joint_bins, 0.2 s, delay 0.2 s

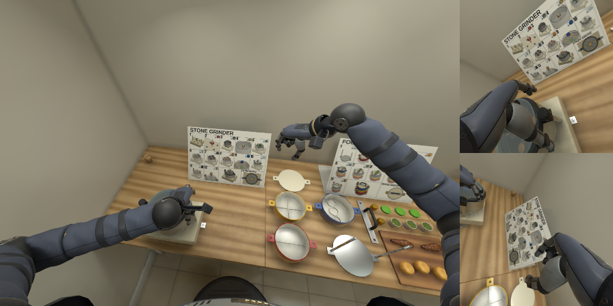R joints 47 51 -42 109 70 -71 -2, 531 -199 377, 0 0 -100, 70 71 0, 27, tips 14 18 124, 15 75 126, 6 44 74, -10 40 66, -22 39 60. L joints 29 47 -71 125 6 -80 78, 410 153 200, 0 0 -100, -100 -5 0, 96, tips 15 13 123, 23 -105 124, 6 -106 125, -10 -40 66, -21 -39 60. Torso joints 921. Base. Head 0 49. Camera 128 0 830, 66 0 -75, 0 -100 0

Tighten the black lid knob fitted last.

128 128 128 128 128 128 128 72 128 128 128 128 128 128 128 128 128 128 128 128 128 128 128 128 128 128 127 127 129 128 179 128 125 129 128 131 128 128 133 128 128 128 128 128 128 128 128 128 128 128 128 128
